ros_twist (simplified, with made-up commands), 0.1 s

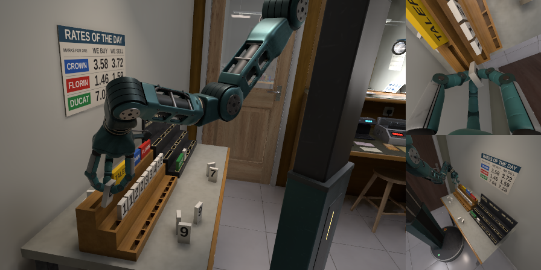R 199 501 183, 12 13 -98, -90 43 -5, 11, tips 0 -12 150, 16 9 152, -10 6 150. Base. Camera -324 753 503, 64 -70 -31, -72 -69 7

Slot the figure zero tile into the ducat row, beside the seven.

twist: {linear: {x: 0.217, y: -0.071, z: 0.105}, angular: {x: 0.35, y: -0.23, z: -0.05}}
gripper: {position: 0.000}
thumb: {thumb_x: 0.000, thumb_y: 0.000, thumb_z: 0.000}
index: {index_x: 0.009, index_y: 0.004, index_z: 0.008}
middle: {middle_x: 0.000, middle_y: 0.000, middle_z: 0.000}
cmd_vel: {linear: {x: 0.000, y: 0.000}, angular: {z: 0.00}}
